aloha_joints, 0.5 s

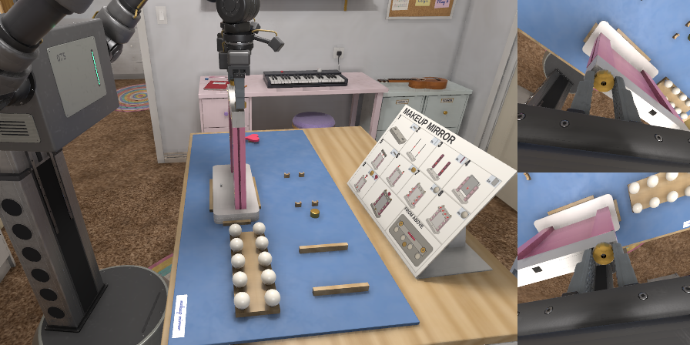R joints 129 2 -123 76 -71 46 -27, 555 -88 1135, -1 0 -100, 12 -99 0, 25. L joints 138 8 -130 94 -55 46 32, 511 117 1137, 0 0 -100, 62 -79 0, 25. Torso joints 714. Base. Camera 672 -888 1386, -8 87 -48, 100 9 0
[2.404, 0.132, -2.270, 1.649, -0.952, 0.796, 0.563, 0.23, 2.248, 0.037, -2.147, 1.330, -1.232, 0.799, -0.472, 0.23, 0.714, 0.000, 0.000, 0.000]

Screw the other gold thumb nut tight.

[2.410, 0.131, -2.274, 1.659, -0.942, 0.789, -0.607, 0.00, 2.245, 0.042, -2.140, 1.328, -1.234, 0.794, 0.706, 0.00, 0.714, 0.000, 0.000, 0.000]
